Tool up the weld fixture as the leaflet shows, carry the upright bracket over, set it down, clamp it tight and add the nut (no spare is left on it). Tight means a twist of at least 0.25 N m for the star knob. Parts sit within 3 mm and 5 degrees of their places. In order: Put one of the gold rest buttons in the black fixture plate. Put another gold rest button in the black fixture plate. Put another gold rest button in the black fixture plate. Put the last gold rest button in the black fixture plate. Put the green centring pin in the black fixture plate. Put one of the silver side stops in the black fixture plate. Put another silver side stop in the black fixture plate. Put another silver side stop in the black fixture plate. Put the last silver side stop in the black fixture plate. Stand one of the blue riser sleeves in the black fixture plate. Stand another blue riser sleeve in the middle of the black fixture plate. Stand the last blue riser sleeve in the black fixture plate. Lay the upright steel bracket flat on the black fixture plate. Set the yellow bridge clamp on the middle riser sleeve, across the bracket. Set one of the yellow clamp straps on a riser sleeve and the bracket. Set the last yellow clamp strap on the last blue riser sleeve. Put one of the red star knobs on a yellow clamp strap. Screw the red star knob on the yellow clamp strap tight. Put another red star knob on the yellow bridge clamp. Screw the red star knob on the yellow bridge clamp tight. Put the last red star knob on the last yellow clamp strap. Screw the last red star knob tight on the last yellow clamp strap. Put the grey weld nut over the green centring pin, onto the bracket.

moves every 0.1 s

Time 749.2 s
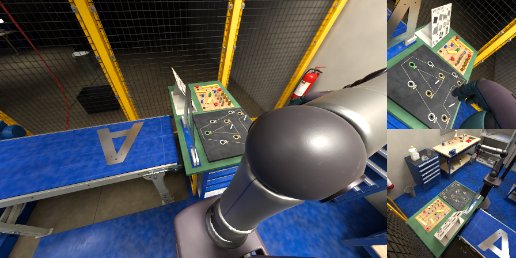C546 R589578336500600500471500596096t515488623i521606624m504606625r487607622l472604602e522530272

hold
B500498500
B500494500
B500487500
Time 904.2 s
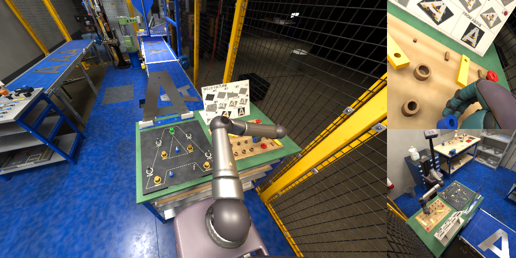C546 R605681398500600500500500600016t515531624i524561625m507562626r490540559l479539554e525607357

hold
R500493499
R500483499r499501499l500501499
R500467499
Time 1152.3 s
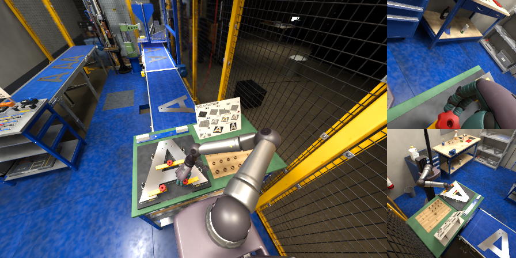C546 R481701331501600500423501437033t514522624i524570625m505570625r490543556l478542551e575610340

R500498501500555502500t507535488i497482494m500483493
R500499501501545502500
R500499500501540501500t505532490i497483495m500484494
R500498500501530501500t501514497i499491498m500492498
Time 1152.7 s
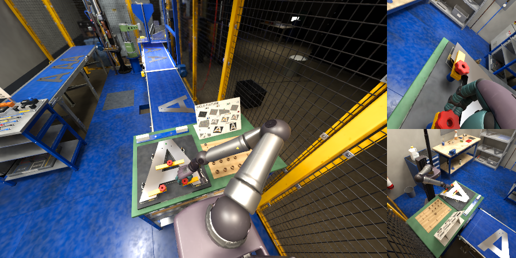C546 R481702331501600500401501484033t516523624i524571625m505571625r490543556l478542551e574593336

Rt499499500i500499500m501500500
Rt499497500i500502500m500502500
Rt500496500i500504500m500504500
R500498500501501501500t500493500i500507500m500507500r500499502l500499501
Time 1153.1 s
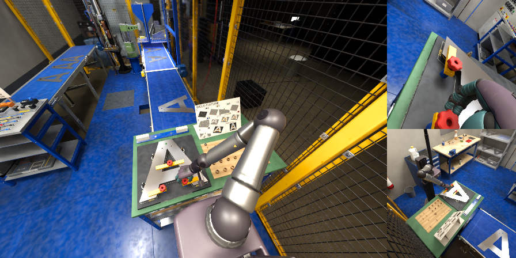C546 R481701332500600500400500494039t515520624i524574626m505574626r490543556l478542551e564582338

Rt500495500i500506500r500498506l501498505
Rt500498500i500503500m501502500r500500505l500499504
Ri499500500r500499503l500499503
R500500499500492500500i500499500r500500502l500500502
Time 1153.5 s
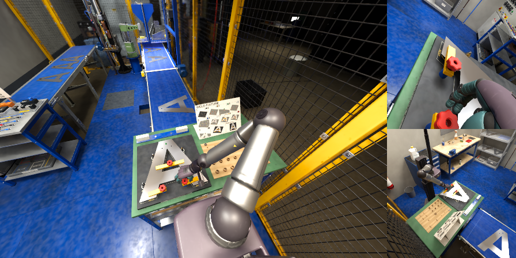C546 R481701332500600500400500494049t515515624i524579626m506579626r490541561l478540555e564581338

R500500499500482500500i500499500r500500502e550556490
R501500500500474500500i500499500r500501503l501500502
R501498501500469500500r500500502
R500498500500462500500r500500502l500500502
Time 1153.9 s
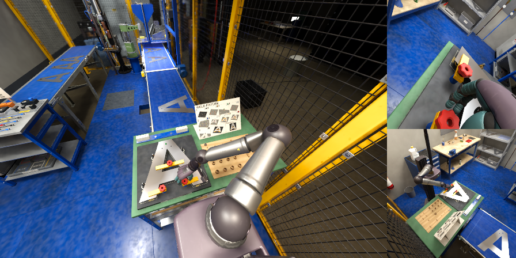C546 R481702332500600500406501466048t515516624i524578626m506578626r490541564l479540558e577599335

R499499499500450500500r500499501
R500499499500438500500r500499501l500500501
R499499499499431500500r500499501
R499499499499427500500e447521537
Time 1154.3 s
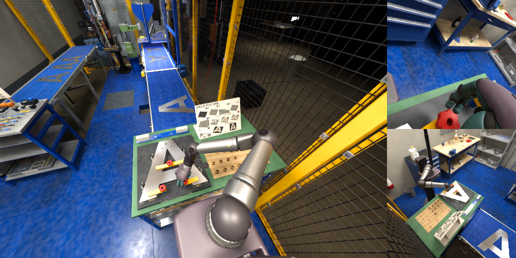C546 R481701332500600501448501415048t515516624i524578626m506578626r490540566l478540559e573613341

R499499498499426500500
R500499498500426499500
R500499499500426499500
R500499500501426499500e432495523
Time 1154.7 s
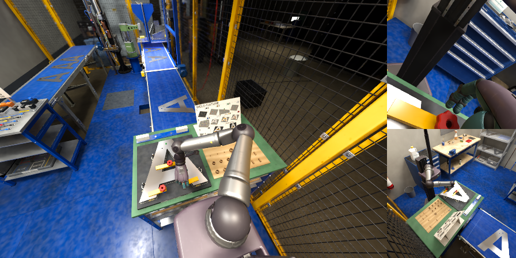C546 R481701331499600500528501404048t515516624i524578626m506578626r490540566l478540559e553615352

R500499500501426499500
R500500500501426499500
R500499500501426498500
R500499500501426499500e448484504
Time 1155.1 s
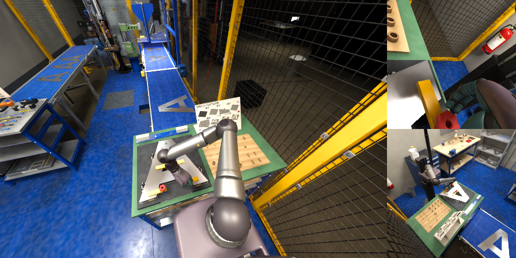C546 R481701331499600500585501447048t515516624i524578626m506578626r490540566l478540559e534611357

R500499500502426499500
R501499500502426499500e466481500
R501499499501426499500
R500499499501426499500
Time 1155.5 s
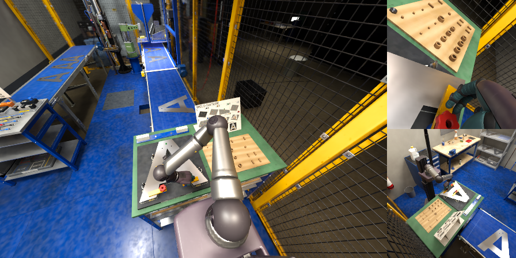C546 R481701332500600500593500537048t515516624i524578626m506578626r490540566l478540559e522606357

R500499499501426500500e487471494
R500499499501426500500
R501499498500426500500e507465491
R501499498500426500500
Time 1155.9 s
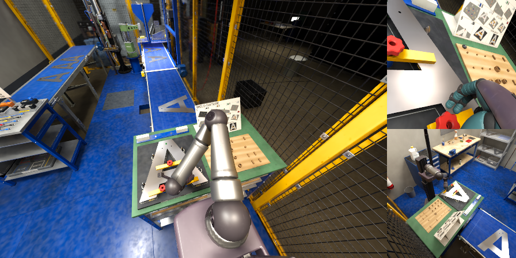C546 R481701332500600500544500590048t515516624i524578626m506578626r490540566l478540559e519596355

R501499498500426500500e528458486
R501498498501426500500
R501498497501426500500e546455477
R502498496500426500500
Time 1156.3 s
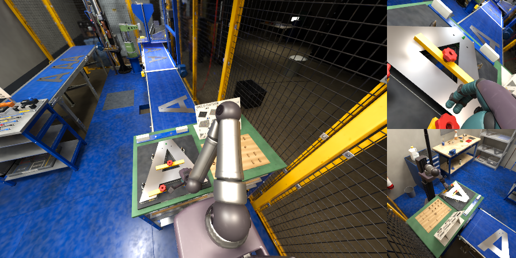C546 R480701332499600501454499589048t515515624i524578626m506578626r490540566l478540559e529582350

R503499496500426500500t500501500
R504499497500426500500e564479472
R506500498500427500500e576501476
R508501499500429499500t499502500
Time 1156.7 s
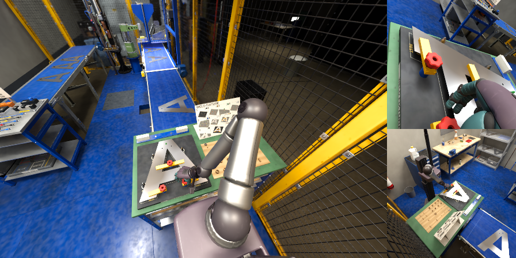C546 R478701331498600499403499526049t517514624i524578626m506578626r490540566l478540559e547573342

R509501502501430499500e586552485
R508501504502430499500t498503500
R506499505501429500500
R503498504500428500500t499501500
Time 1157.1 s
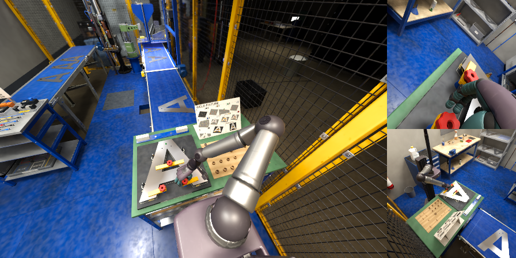C546 R480701331500600501414500448046t515517624i524578626m506578626r490540566l478540559e568591339

R502498502499427499500t500499500
R500498501499432499500t500501500i500499500m500498499
R500499500499452499500t501507499i500496499m500495498r500500499
R500500499t501502500i500499500m500499500r500500501
